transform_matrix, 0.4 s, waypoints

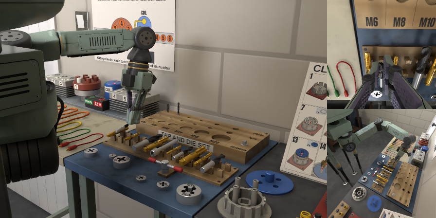R 679 171 72, -20 0 -98, 1 -100 -1, 7. Base. Camera -40 -521 416, 75 59 -30, 62 -78 1
matrix: 0.979 0.012 -0.202 0.679 0.013 -1.000 0.003 0.171 -0.202 -0.006 -0.979 0.072; gripper: 0.007
base: 0.000 0.000 0.000

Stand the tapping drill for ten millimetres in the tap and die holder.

matrix: 0.994 0.013 0.107 0.716 0.012 -1.000 0.001 0.156 0.107 0.000 -0.994 0.116; gripper: 0.000
